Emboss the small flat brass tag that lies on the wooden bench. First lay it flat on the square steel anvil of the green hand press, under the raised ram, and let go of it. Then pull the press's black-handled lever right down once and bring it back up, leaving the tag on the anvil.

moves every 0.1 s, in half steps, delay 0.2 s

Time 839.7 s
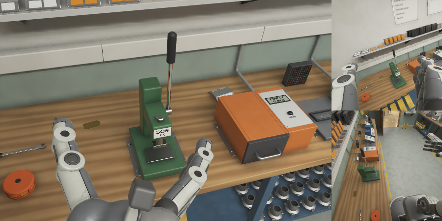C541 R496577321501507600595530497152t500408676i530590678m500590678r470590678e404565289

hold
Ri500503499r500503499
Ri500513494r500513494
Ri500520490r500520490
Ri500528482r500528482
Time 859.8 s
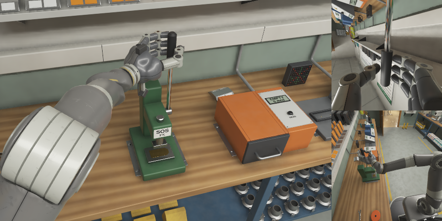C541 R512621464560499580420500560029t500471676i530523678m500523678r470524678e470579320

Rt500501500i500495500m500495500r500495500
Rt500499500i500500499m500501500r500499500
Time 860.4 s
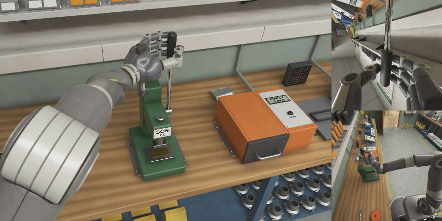C541 R512621464560499580420500560023t500473676i530520678m500520678r470520678e470579320

R501500489504500502500i500494498m500494498
R505500476510500503500
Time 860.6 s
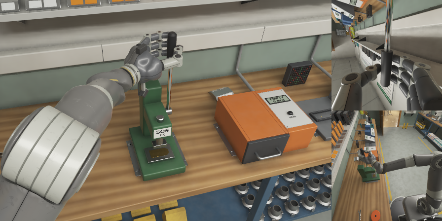C541 R512621464560499580420500560021t500475675i530519678m500519678r470520678e470579320

R511504456518500505500
R517508439527500509500
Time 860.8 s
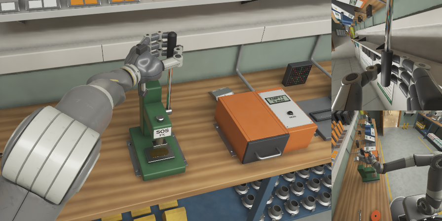C541 R513621463560498580420499560020t500476675i530519678m500519678r470520678e470579319

R522516426533500510500e542518461
R522522421535500511500e557532459
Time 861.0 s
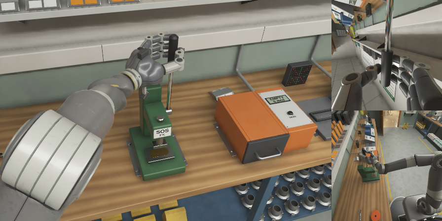C541 R514621459560494580420494560020t500476675i530519678m500519678r470520678e472579317

R523528420537500512500e564542463
R522534421538502510500e574556468
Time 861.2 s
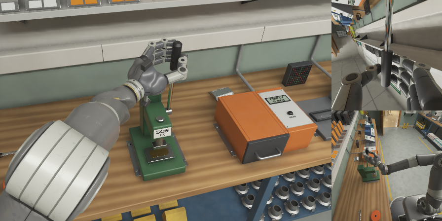C541 R516622451561487579421484559020t500476675i530519678m500519678r470520678e475580312

R520540425538502510500
R521546428539500511500
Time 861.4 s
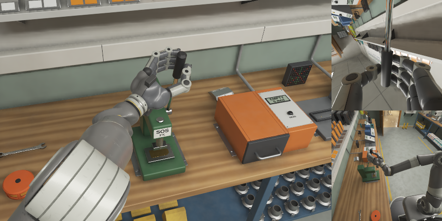C541 R519625443561480576422472556020t500476675i530519678m500519678r470520678e482584308

R520552429539500511500
R518558433538502510500e588620477
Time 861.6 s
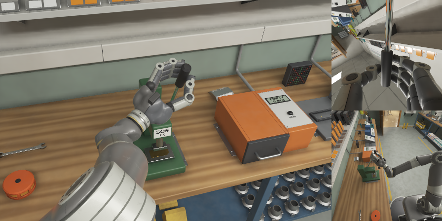C541 R521628434563472573423462551020t500476675i530519678m500519678r470520678e490591304

R517564439538502510500
R515568443538500510500
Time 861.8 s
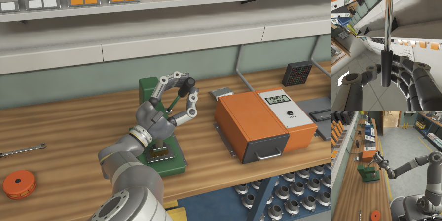C541 R523634427564464568425451545020t500476675i530519678m500519678r470520678e499601302

R514572446538500510500
R513576453538502510500
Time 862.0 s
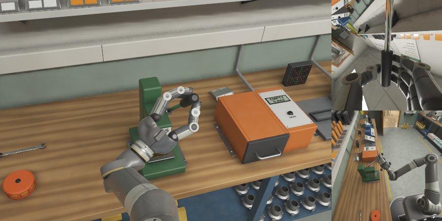C541 R526640420566458562427443538020t500476675i530519678m500519678r470520678e508615299

R510578458538502510500
R508576466535500511500
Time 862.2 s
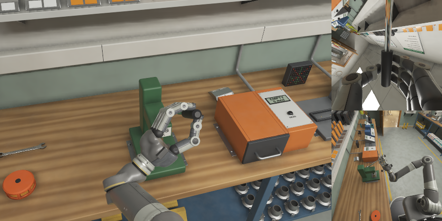C541 R527647414567452556430435529020t500476675i530519678m500519678r470520678e514629297

R506570474529500508500
R503560481525500508500
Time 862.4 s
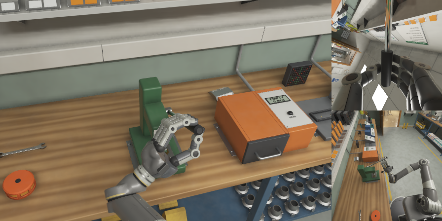C541 R529655409570447549432429520020t500476675i530519678m500519678r470520678e518645297

R502552487520500505500
R500540491515500505500
